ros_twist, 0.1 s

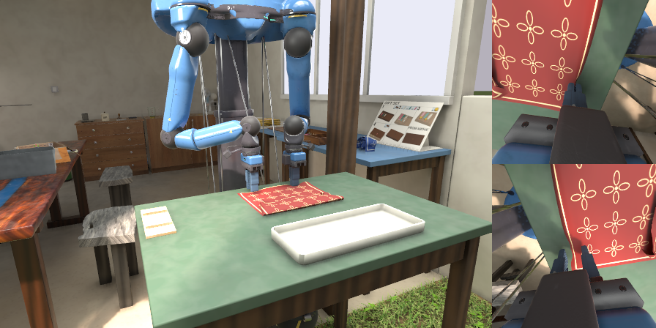R 219 -64 22, 2 0 -100, 100 -2 2, 29. L 223 114 13, 4 0 -100, -100 2 -4, 2. Base. Camera 1209 -494 377, -90 37 -24, 39 92 -3

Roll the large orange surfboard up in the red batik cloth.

right_twist: {linear: {x: 0.005, y: 0.002, z: -0.011}, angular: {x: 0.00, y: 0.00, z: 0.00}}
right_gripper: {position: 0.029}
left_twist: {linear: {x: 0.000, y: 0.000, z: 0.000}, angular: {x: 0.00, y: 0.00, z: 0.00}}
left_gripper: {position: 0.002}
cmd_vel: {linear: {x: 0.000, y: 0.000}, angular: {z: 0.00}}
